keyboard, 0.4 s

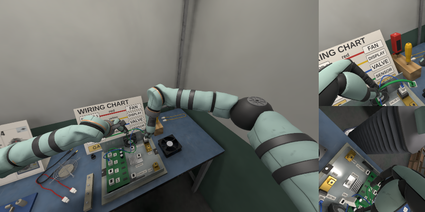R -62 394 364, -39 80 46, 0 49 -87, 34, tips 13 7 105, 13 71 105, 6 37 62. L -162 395 360, 44 88 20, 40 1 -92, 0, tips 13 -32 106, 14 -44 106, 5 -38 53. Base. Camera 644, 0 57 82, 100 0 0

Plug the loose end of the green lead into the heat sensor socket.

R> a2 f4 w2 x1 thumb -1 1 0
